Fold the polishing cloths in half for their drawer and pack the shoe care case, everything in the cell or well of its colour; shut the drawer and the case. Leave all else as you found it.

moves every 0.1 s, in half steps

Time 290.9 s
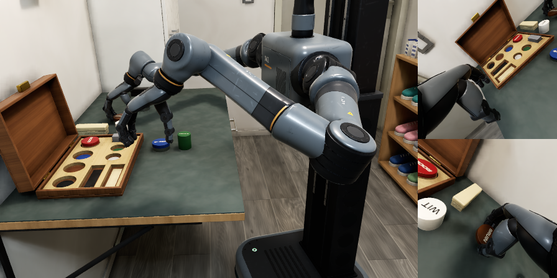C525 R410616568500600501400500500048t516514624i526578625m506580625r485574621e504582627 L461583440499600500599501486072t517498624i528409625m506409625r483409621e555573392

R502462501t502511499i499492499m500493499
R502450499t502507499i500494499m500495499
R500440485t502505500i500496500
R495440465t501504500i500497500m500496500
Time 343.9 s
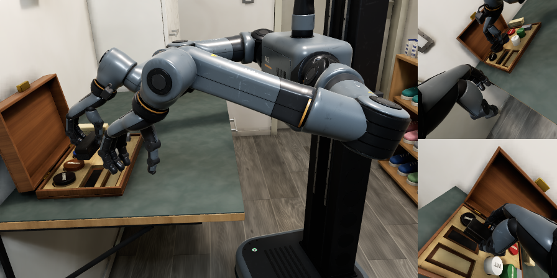C525 R415596465500600502400500504031t517523623i526570625m506570624r485570621e474558550 L459584410499600500591501459050t517487624i527420625m506420625r484420621e566560390

R499538448498488501500
R499550473498494499500
R498550491
R498538499
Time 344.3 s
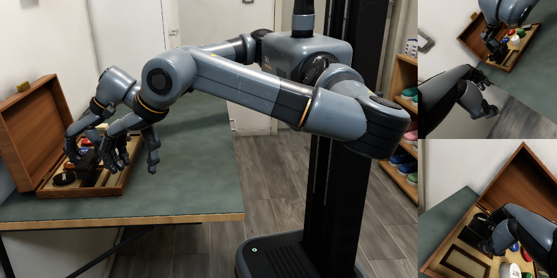C525 R415606459501600502400501500031t517523623i526570625m506570624r485570621e476563543 L459584410499600500591501459050t517487624i527420625m506420625r484420621e566560390

R499524502
R499512502
hold
R500500500499500502500
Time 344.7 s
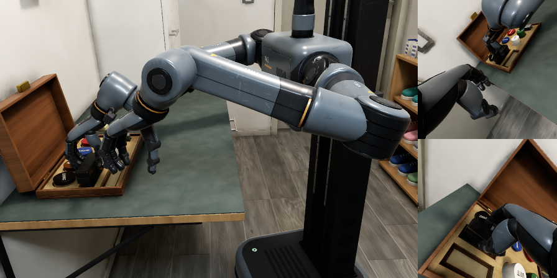C525 R414608459500600502400500500031t517523623i526570625m506570624r485570621e476564544 L459584410499600500591501459050t517487624i527420625m506420625r484420621e566560390

hold
hold
R502502501
R504508501
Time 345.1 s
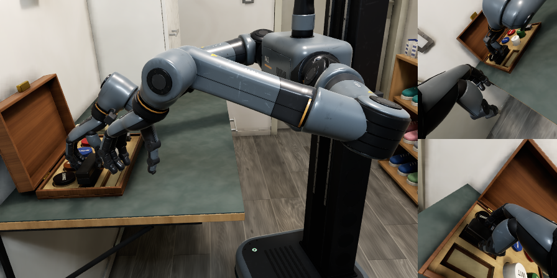C525 R415609459500600501400500500031t517523623i526570625m506570624r485570621e476565544 L459584410499600500591501459050t517487624i527420625m506420625r484420621e566560390

R504510501
R502510501
R502510501
R502508501
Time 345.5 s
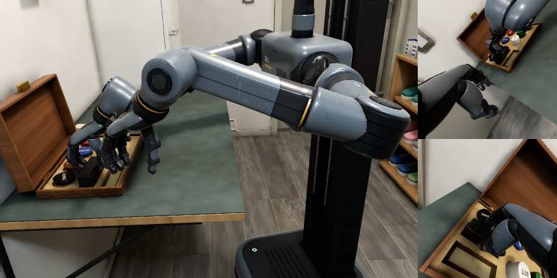C525 R415611459500600501400500500031t517523623i526570625m506570624r485570621e476566544 L459584410499600500591501459050t517487624i527420625m506420625r484420621e566560390

R500506500
R500504500
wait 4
Rt500512498i500494499r500498500
R502500501t500504500i500498500m500499500r500499500
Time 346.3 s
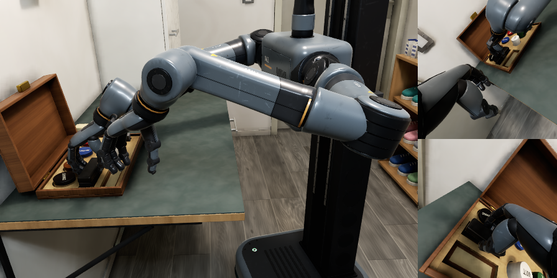C525 R415612459500600501400500500031t517523623i526570625m506570624r485570621e476567544 L459584410499600500591501459050t517487624i527420625m506420625r484420621e566560390

Rt500499500i500501500m500501500r500501500
R502498501t500499500i500501500m500502500r500501500
R500488500t500499500i500502500m500502500r500502500
R500480500t500498500i500503500m500503500r500503500
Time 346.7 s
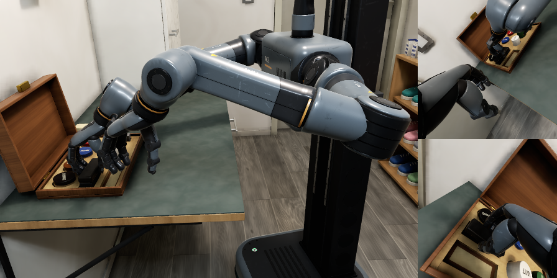C525 R415611459500600501400500500035t517520624i526572625m506572625r485571621e476566544 L459584410499600500591501459050t517487624i527420625m506420625r484420621e566560390

R500472500t500497500i500503500m500503500r500503500
R500466500r500504500
R500462500t500499500
R499464502m500501500
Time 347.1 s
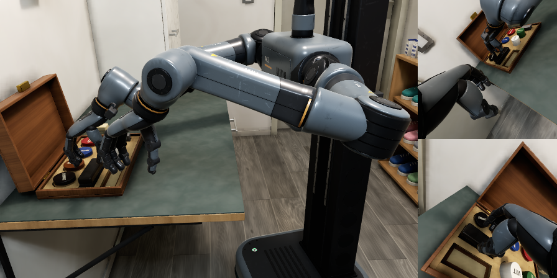C525 R415604459500600501400500500041t517518624i526575625m506575625r485575621e476563544 L459584410499600500591501459050t517487624i527420625m506420625r484420621e566560390

R500474500
R500484500
R500492500
hold
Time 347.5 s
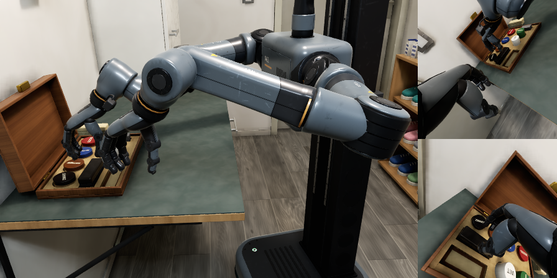C525 R415600459500600501400500500041t517518624i526575625m506576625r485576621e476561544 L459584410499600500591501459050t517487624i527420625m506420625r484420621e566560390

hold
R499498510500494500500t500498500i500502500m500502500r500502500
R500498525500488500500t500494500i501506500m500506500r499506500
R497500543500480500500e483498566
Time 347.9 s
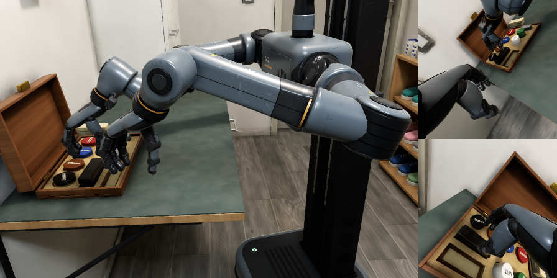C525 R415600461499600502400500495045t517516624i526577625m506578625r485578621e475562548 L459584410499600500591501459050t517487624i527420625m506420625r484420621e566560390

R493502556501474498500e483504578
R493500564501468498500e487510588
R492502568500464500500e492510593
R490500570498464499500e497502590
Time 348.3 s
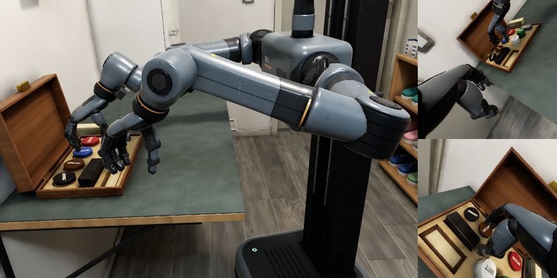C525 R413600475499600502404499472052t517513624i527581625m506582625r484581621e472563567 L459584410499600500591501459050t517487624i527420625m506420625r484420621e566561390

R492498570499464498500e505502588
R493498573501462498500
R491500572500464500500
R491500574500464500500
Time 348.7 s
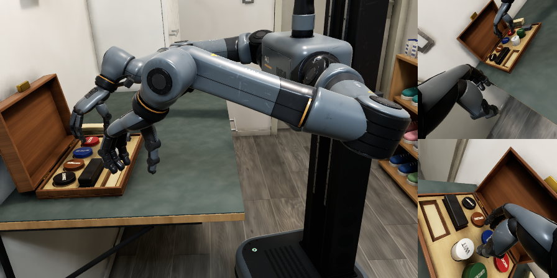C525 R411600491499600501416499446052t517512624i527581625m506582625r484581621e473564585 L459584410499600500591501459050t517487624i527420625m506420625r484420621e566560390

R491498574501464498500
R491498574501464498500
R491498572500464500500
R491496572500464500500
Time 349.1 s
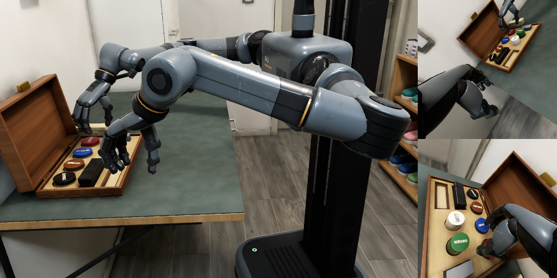C525 R409600507498600501434499425052t517512624i527581625m506582625r484581621e478564598 L459584410499600500591501459050t517487624i527420625m506420625r484420621e566560390

R491496572501462498500
R491496572501462498500e517490531
R493498573501464498500
R493498573500464500500
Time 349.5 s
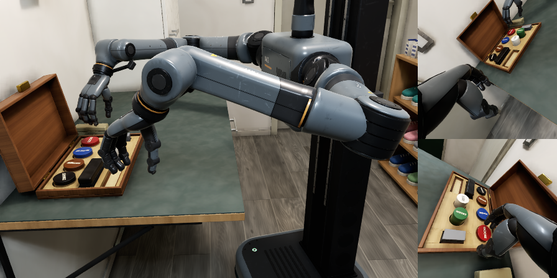C525 R408599523499600500458500409052t517512624i527581625m506582625r484581621e481562606 L459584410499600500591501459050t517487624i527420625m506420625r484420621e566561390

R491500574502464501500
R479502571502464499500
R464504565502464499500
R447508544500472500500
